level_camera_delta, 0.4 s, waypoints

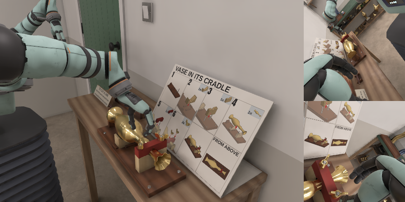R -34 352 545, 0 100 0, 85 0 -53, 34, tips 12 16 104, 18 63 106, 3 63 105. L -438 220 1063, 0 100 0, -64 0 77, 55, tips 13 -5 105, 18 -72 105, 3 -73 105. Base. Camera 522, 0 44 90, 100 0 0

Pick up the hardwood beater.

R498499503500500500499t500500499i500500500m500500500 L498501503500500500500t500500500i500500500m500500500 B494487500
